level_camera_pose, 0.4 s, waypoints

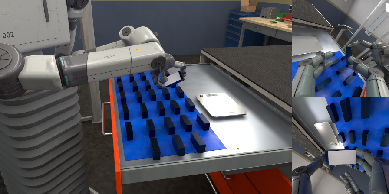R 107 318 795, 47 70 53, -86 50 11, 69, tips 0 -42 145, 12 43 147, -12 43 147. L 82 287 899, 68 32 -66, -49 -47 -73, 38, tips 0 28 145, 12 -27 147, -12 -27 147. Camera 514, 0 45 89, 100 -1 0
R527580449547570553414550511069t500500500i500500500m500500500 L520572475568532434451453427038t500500500i500500500m500500500

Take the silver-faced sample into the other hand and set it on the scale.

R533579458552566555415548522054t500532493i500474496m500474496 L522573473568533435453452426038
